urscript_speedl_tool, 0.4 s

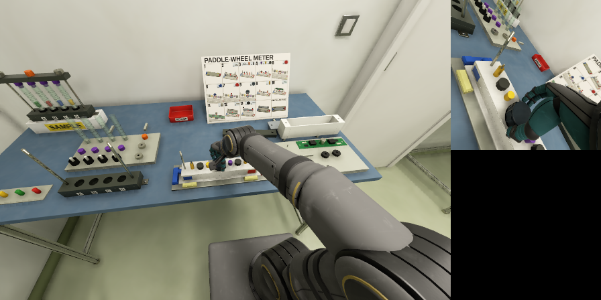R -22 463 373, 0 100 -1, -47 1 88, 51, tips 15 7 105, 20 70 105, 5 70 105. Base. Head -7 47. Camera 530, 0 73 68, 100 0 0

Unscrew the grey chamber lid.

speedl(in_tool([0.001, 0.000, 0.000, -0.01, 0.00, 1.89]), a=5)
rq_move(95)
set_thumb([-0.005, 0.004, 0.000])
set_index([0.000, 0.000, 0.000])
set_middle([0.000, 0.000, 0.000])
set_base([0.000, 0.000, 0.000])
set_head([0.00, 0.00])
